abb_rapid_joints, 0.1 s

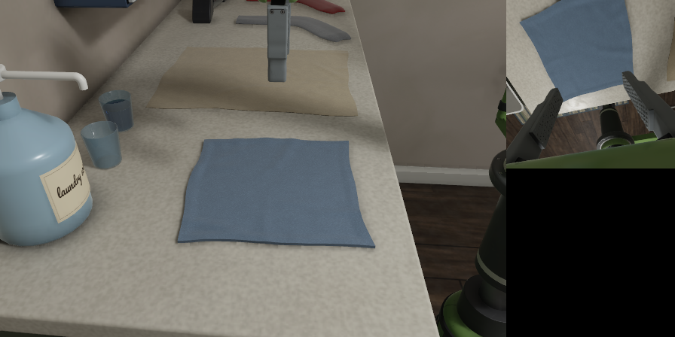R joints -1 21 81 -28 94 -27, 412 8 202, 0 0 -100, 0 -100 0, 84. Camera 381 556 419, 10 -80 -58, -99 -11 -2
MoveAbsJ [-1.0,20.8,80.8,-28.1,93.8,-27.3], vmax, fine, tool0;
g_MoveTo 83.9;

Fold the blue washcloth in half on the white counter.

MoveAbsJ [-5.3,17.4,92.7,-23.8,82.9,-19.2], vmax, fine, tool0;
g_MoveTo 43.9;
